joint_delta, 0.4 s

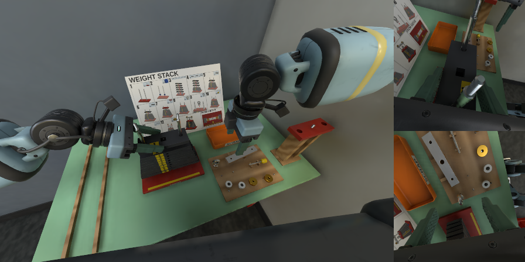R joints 145 39 -113 118 105 -76 -18, 439 -160 183, 0 0 -100, -100 -3 0, 74. L joints 98 57 -72 124 -81 41 -21, 457 80 201, 16 -83 -54, -98 -20 0, 56. Torso joints 379. Base. Head -7 49. Camera 203 -9 518, 65 -8 -75, -12 -99 0

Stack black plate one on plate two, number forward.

R500501500501500500500500 L483500489495490484484490 B500500500
